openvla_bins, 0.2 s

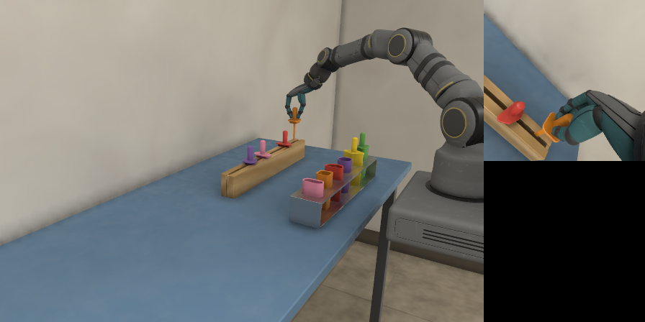R 182 -158 1448, -1 95 31, -82 -18 54, 10, tips 13 28 104, 20 50 105, 5 50 105. Base. Camera 452, 1 -95 -30

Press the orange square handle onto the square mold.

131 129 97 128 155 137 0 128 128 128 128 128 128 128 128 128 128 128 128
